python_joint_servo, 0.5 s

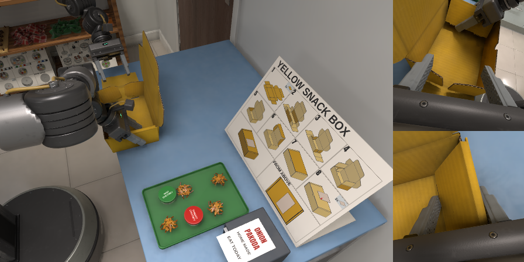R joints 91 11 -114 103 -70 -38 7, 578 -107 829, 55 -5 -83, -9 -100 0, 58. L joints 81 44 -96 96 -29 24 -113, 565 112 916, 6 -84 -54, -99 -10 5, 74. Torso joints 694. Base. Camera 540 -703 1528, 24 59 -77, 93 -37 0
right.servo_j([1.591, 0.190, -1.993, 1.793, -1.230, -0.655, 0.124])
right.gripper.move(0.058)
left.servo_j([1.410, 0.763, -1.680, 1.669, -0.499, 0.412, -1.978])
left.gripper.move(0.074)
torso.move(0.694)
base.move(0.000, 0.000, 0.000)

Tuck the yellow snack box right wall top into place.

right.servo_j([1.590, 0.191, -1.997, 1.797, -1.228, -0.669, 0.127])
left.servo_j([1.243, 0.686, -1.646, 1.412, -0.329, 0.759, -2.185])
